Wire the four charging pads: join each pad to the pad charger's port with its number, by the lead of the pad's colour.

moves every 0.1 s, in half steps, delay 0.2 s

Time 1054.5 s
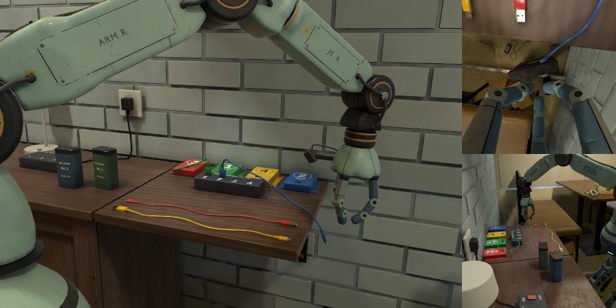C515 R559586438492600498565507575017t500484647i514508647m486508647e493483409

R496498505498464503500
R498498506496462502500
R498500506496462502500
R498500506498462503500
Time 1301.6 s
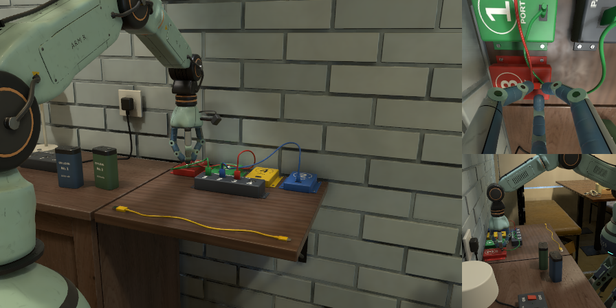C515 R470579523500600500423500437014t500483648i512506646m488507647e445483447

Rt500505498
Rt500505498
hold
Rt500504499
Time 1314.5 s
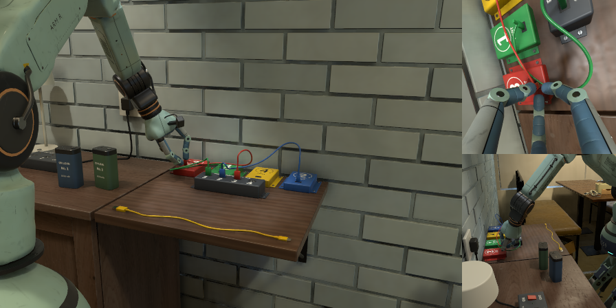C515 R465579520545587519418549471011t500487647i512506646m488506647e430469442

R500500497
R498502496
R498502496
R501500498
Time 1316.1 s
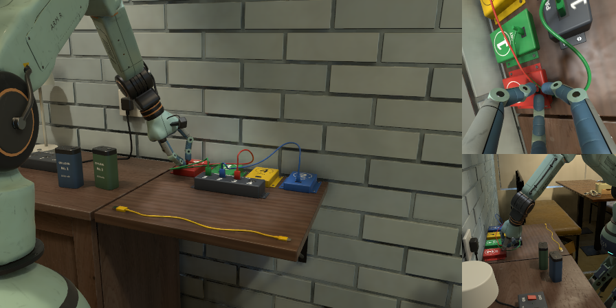C515 R467579519545587519418549471011t500487647i512506646m488506647e431468441

R504502505
R503504507
R501504506
R502502504
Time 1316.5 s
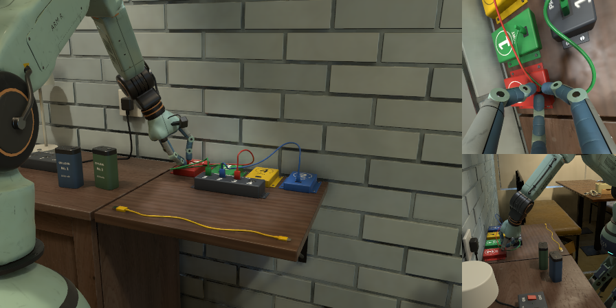C515 R468579520545587519418549471011t500487647i512506646m488506647e431469442

R502502504
R502504504
hold
R499502502
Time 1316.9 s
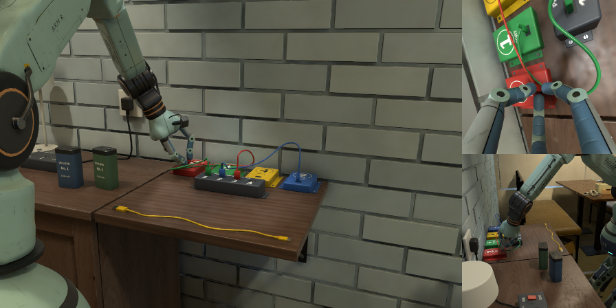C515 R468579521545587519418549471011t500487647i512506646m488506647e432470442

R496502502
R493502503
R494500501
R494498501
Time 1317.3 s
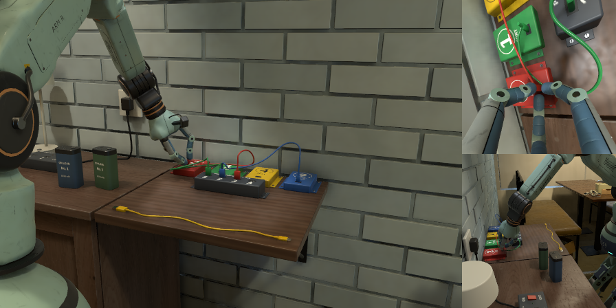C515 R468579521545587519418549471011t500487647i512506646m488506647e431470442

R496500502
R495500504t500499500
R494500501
hold
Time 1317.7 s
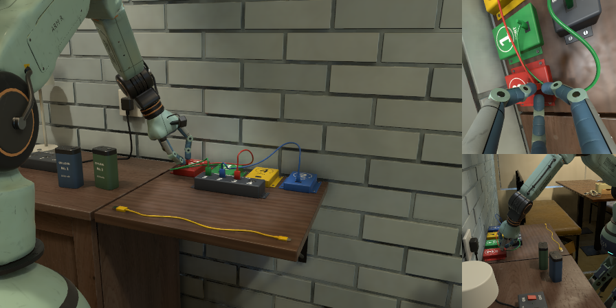C515 R467579522545587519418549471011t500487647i512506646m488506647e431470442

R497500498
R498500496t500501500
R498500496
R498500496
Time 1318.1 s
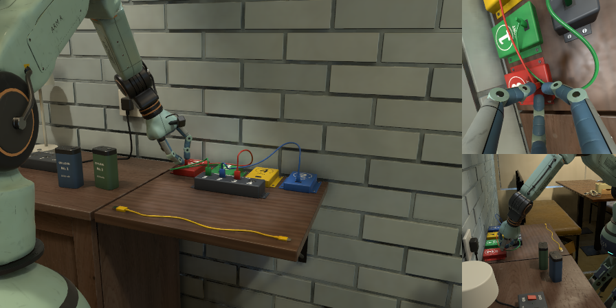C515 R466579521545587519418549471011t500486647i512506646m488506647e430470442

R498500496
hold
hold
hold
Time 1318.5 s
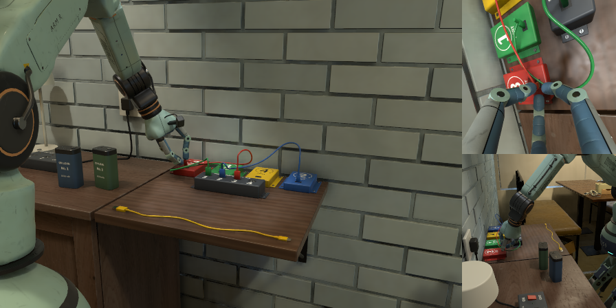C515 R465579520545587519418549471011t500487647i512506646m488506647e430469442

R502502501498500499500
R502502501498500496500
R500502503498500496500
R501502506498500496500
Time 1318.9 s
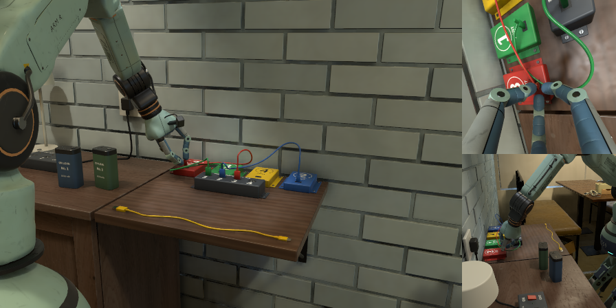C515 R465579521546587518418550471011t500487647i512506646m488506647e430470442

R501504506499500494500
R501504506499500494500
R500502503498500496500
R499504502498500496500t500499500
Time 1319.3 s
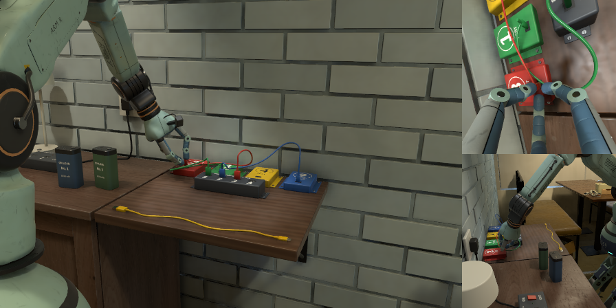C515 R466579522550585517420552470011t500487647i512506646m488506647e429471444

hold
hold
hold
R502502501499500502500
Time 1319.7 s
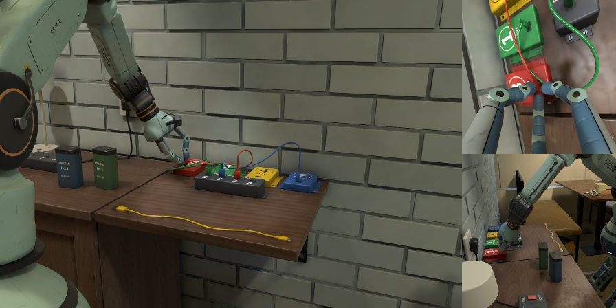C515 R465580522551584516421554470011t500486647i512506646m488506647e429472444

R502502501496500505500t500501500
R503500500495500506500
R503500500497500508500
R502502501497500508500
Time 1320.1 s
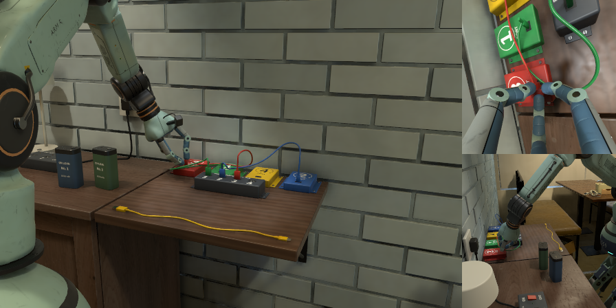C515 R466580522549586515420551469011t500486647i512506646m488506647e429472444

R502502501496500509500
R504502501494500508500
R504502501494500508500
R502502501496500509500t500501500
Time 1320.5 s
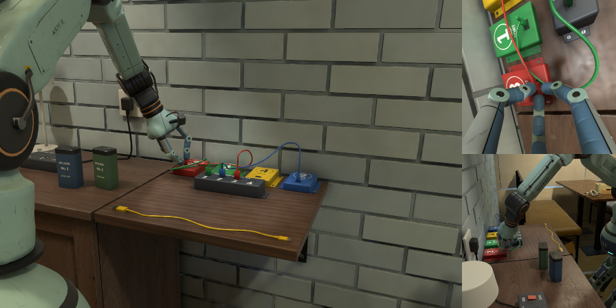C515 R466579522544589512417545467011t500487647i512506646m488506647e431473444

R502502501496500509500
R502502501494500508500
R502504501495500506500
R502504501496502505500
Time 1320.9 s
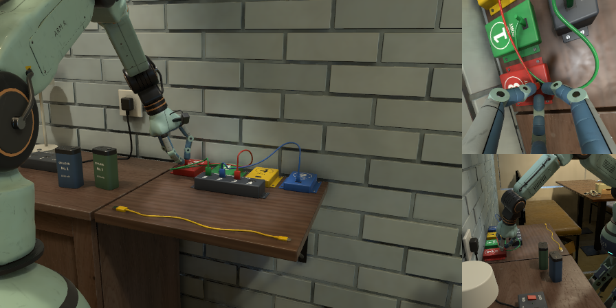C515 R466579522539592509415539466011t500487646i512506646m488506647e432474445

R503504500496502505500
hold
hold
hold
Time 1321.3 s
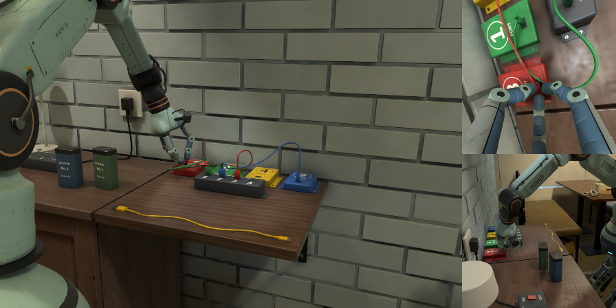C515 R466579522536593507413536466010t500487646i512506646m488506647e433474445

R500506500
R501508498
R501510498t500499500
hold
hold
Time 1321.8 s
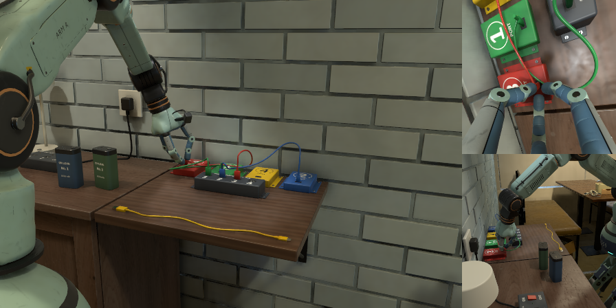C515 R466579522536593507413536466011t500487646i512506646m488506647e433474445

R500508500t500500501
hold
hold
hold
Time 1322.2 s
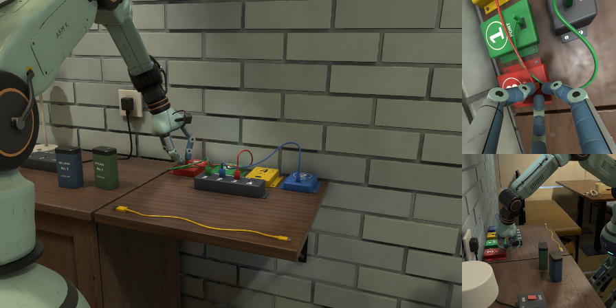C515 R466580522536593507413536466012t500485647i512506646m488506647e433475445

Rt500502500
Rt500503499
hold
hold
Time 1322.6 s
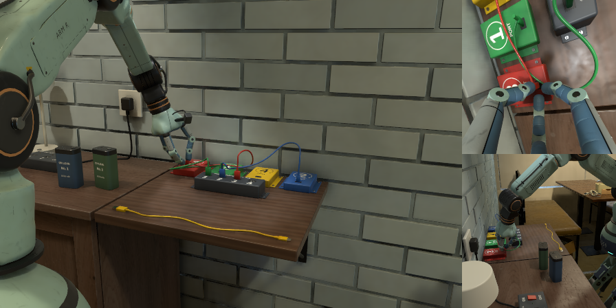C515 R466580522536593507413536466012t500485647i512506646m488506647e433475445

Rt500503499
hold
hold
Rt500502500
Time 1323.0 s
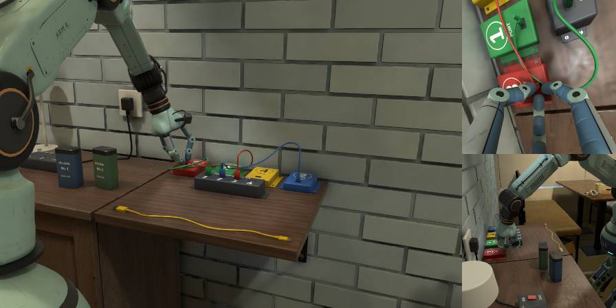C515 R466580522536593507413536466011t500487646i512506646m488506647e433475445

hold
hold
hold
hold
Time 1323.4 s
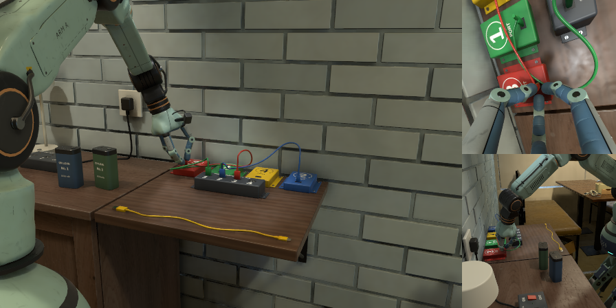C515 R466580522536593507413536466009t500489646i512506646m488506647e433475445

R499508502500500503500t500499501
R499508502501500506500t500498501
R500508500503500507500
R500508500503500507500t500498501
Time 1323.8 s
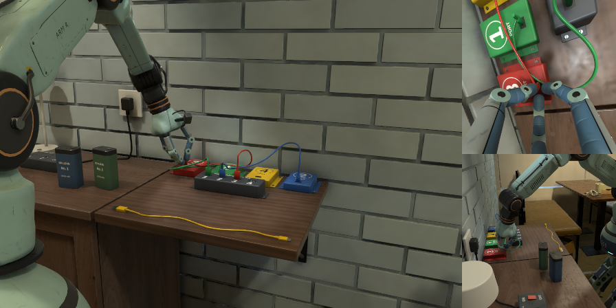C515 R466580522535593508413535466010t500488646i512506646m488506647e434474445

R502508501501500508500
R502508501503500510500
R500508500503500510500
R500508500501500508500
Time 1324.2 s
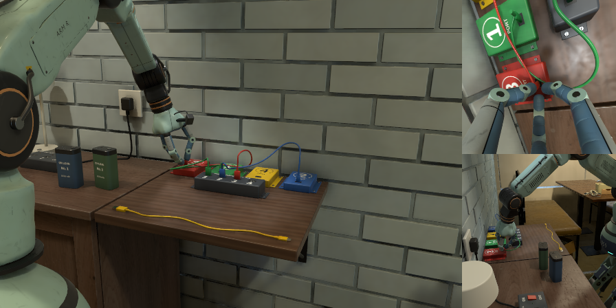C515 R466580523530595510411531467011t500487646i512506646m488506647e435473444

R500508500500500507500
R500508497501500506500
Rt500500501
hold
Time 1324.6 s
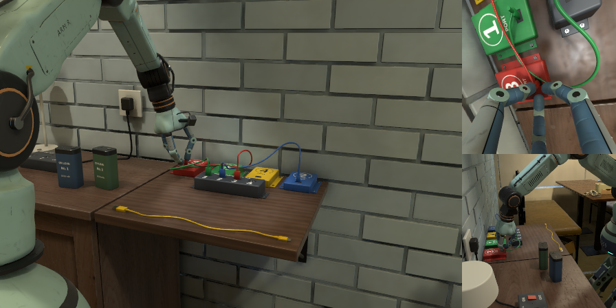C515 R466579523526596512410528467011t500486647i512506646m488506647e436473443

hold
R500510500
R500512500
hold
